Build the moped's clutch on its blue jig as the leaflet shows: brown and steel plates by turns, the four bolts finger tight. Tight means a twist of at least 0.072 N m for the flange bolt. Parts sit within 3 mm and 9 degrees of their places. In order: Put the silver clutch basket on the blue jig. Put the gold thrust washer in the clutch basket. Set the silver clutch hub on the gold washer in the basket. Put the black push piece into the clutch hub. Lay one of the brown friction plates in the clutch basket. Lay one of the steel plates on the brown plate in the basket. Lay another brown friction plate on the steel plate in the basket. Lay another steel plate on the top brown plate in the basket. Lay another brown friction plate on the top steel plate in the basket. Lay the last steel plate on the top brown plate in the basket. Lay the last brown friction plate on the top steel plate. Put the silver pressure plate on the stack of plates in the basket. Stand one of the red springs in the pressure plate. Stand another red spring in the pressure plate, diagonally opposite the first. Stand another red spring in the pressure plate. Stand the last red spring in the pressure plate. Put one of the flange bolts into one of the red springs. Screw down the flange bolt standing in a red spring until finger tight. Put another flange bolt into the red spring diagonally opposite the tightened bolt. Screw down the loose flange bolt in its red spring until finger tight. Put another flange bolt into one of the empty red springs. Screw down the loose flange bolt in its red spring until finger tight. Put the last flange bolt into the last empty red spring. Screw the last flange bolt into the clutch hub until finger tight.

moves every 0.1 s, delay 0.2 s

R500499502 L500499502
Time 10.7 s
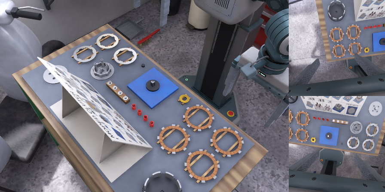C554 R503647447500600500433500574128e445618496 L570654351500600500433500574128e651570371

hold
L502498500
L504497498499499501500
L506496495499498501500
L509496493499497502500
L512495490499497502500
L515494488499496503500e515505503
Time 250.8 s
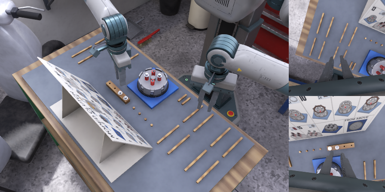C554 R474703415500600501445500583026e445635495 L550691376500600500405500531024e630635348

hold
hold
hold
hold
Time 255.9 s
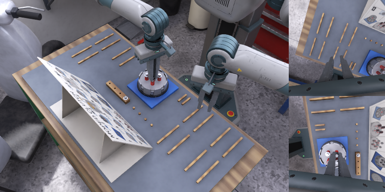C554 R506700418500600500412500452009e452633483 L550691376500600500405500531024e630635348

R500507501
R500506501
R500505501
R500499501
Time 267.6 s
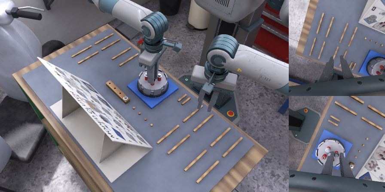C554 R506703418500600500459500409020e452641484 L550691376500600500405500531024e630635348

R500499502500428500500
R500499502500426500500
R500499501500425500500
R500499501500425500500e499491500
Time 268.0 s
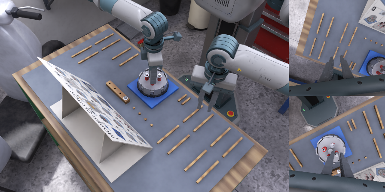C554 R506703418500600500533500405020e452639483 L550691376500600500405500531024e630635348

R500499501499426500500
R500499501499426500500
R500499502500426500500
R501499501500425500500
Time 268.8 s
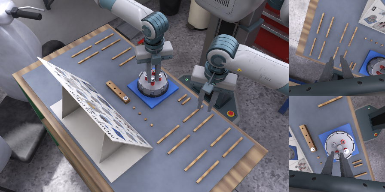C554 R506703418500600500591500542020e452635483 L550691376500600500405500531024e630635348

R500499502500426500500
R500499502500426500500
R500499502500425500500
R500499501500425500500
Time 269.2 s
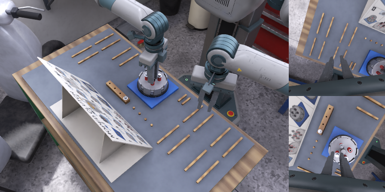C554 R506703418500600500531500595020e452633483 L550691376500600500405500531024e630635348

R500499501500425500500
R500499501500426500500
R500499501500426500500
R500499502500426500500
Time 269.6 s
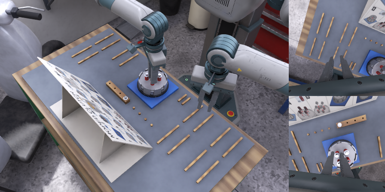C554 R506703418500600500450500587020e452632483 L550691376500600500405500531024e630635348

R500499502500426501500
R500499502500431501500
R500499501500451501500
R501499501500473500480
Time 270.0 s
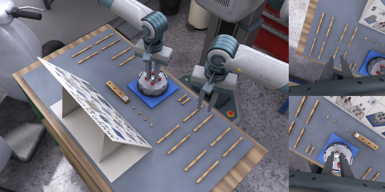C554 R506703418500600500403500523020e452631483 L550691376500600500405500531024e630635348

hold
hold
R500499501500499500500
R500499501500505500500
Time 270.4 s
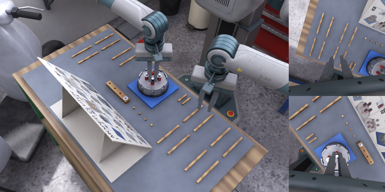C554 R506703418500600500400500500010e452631483 L550691376500600500405500531024e630635348

R500499501500525500500
R500499501500547500500e499500501
R500499502500564500500
R500499502499571500500
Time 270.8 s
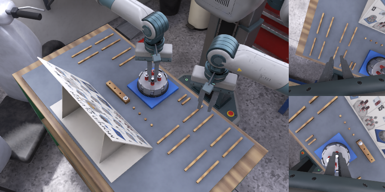C554 R506703418499600500402499521010e452631483 L550691376500600500405500531024e630635348

R500499502499574500500
R500499502499574500500
R500499501499574499500
R501499501499574499500
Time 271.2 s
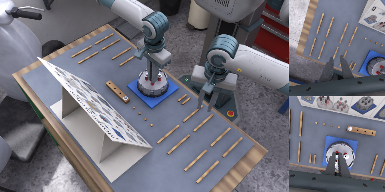C554 R506703418499600500447499585010e452632483 L550691376500600500405500531024e630635348

R501499501499575500500
R501499501499575500500
R500499501499575500500e501503499
R500500501499574500500
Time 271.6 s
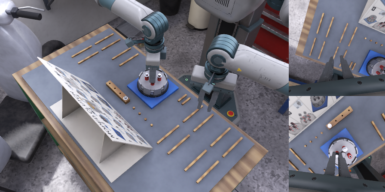C554 R506703418500600501527500596010e452633483 L550691376500600500405500531024e629635348

R500500500499574500500
R500500500499574500500
R500500500499575500500
R500500500499575500500
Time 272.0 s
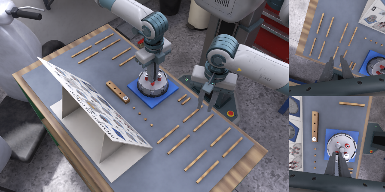C554 R506703418500600501589500545010e452635483 L550691376500600500405500531024e630635348

R500500500499575501500
R500500500499575501500
R500500500499574501500
R499499501499574501500
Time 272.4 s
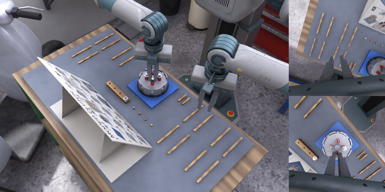C554 R506703418500600501593500464010e452637483 L550691376500600500405500531024e630635348

R499499501499574501500e500505501
R499500501499575501500
R499500501499575501500
R499500501500575500500
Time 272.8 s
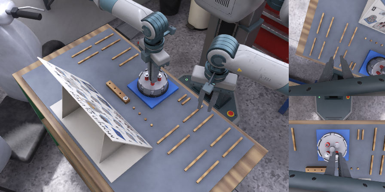C554 R506703418500600500537500407010e452639483 L550691376500600500405500531024e630635348

R499500501500572500500
R499500501500554500500
hold
hold
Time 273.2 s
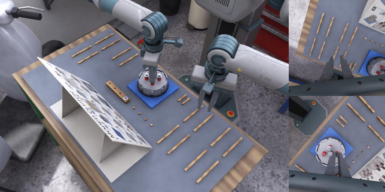C554 R506703418500600500460500408010e452641484 L550691376500600500405500531024e630635348

hold
hold
hold
R499499502500500501514
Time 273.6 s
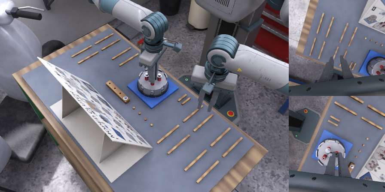C554 R506703418500600500451500413010e452641484 L550691376500600500405500531024e629635348

R499499502500500501510
R500499501
hold
R501499501500490500500
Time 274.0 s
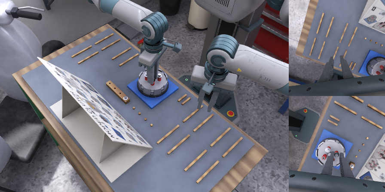C554 R506703418499600500450500413020e453641483 L550691376500600500405500531024e629635348

R500499501500468500500
R500499501500447500500
R500499502500433500500
R500500502500428500500
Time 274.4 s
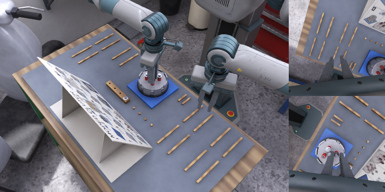C554 R506703418499600500475500403020e453640483 L550691376500600500405500531024e630635348

R500500502500426500500e499492500
R500499502500426500500
R500498501500425500500
R500499501500425499500
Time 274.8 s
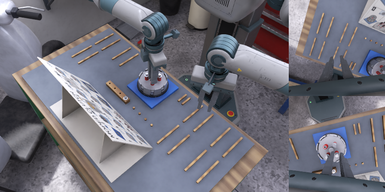C554 R506703418499600500553500415020e452638483 L550691376500600500405500531024e630635348

R500499501500425500500
R500499502500426500500
R501499502500426500500
R501499502500426500500
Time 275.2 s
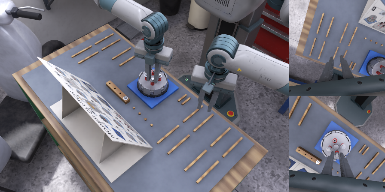C554 R506703418500600500598500483020e452636483 L550691376500600500405500531024e630635348

R500499501500425500500
R500499501500425500500
R500499501500426500500
R500499502500426500500
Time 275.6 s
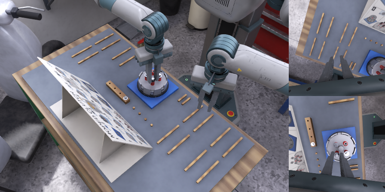C554 R506703418500600500579500561020e452634483 L550691376500600500405500531024e630635348

R500499502500426500500
R500499502500425500500
R500499501500425500500
R500499501500425500500
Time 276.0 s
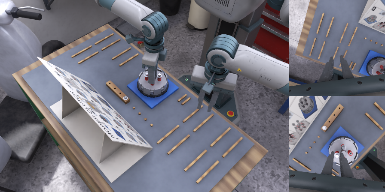C554 R506703418500600500509500600020e452633483 L550691376500600500405500531024e630635348

R500499501500426500500
R501499502500426501500
R500499502500426501500
R501499501500426501500e501494498
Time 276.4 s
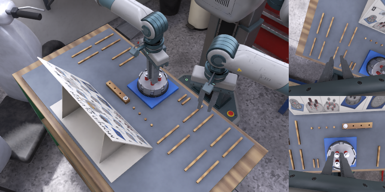C554 R506703418500600500432500574020e452632483 L550691376500600500405500531024e630635348

R500499501501432500500
R500499501501453500500
R500499501500475500480
hold
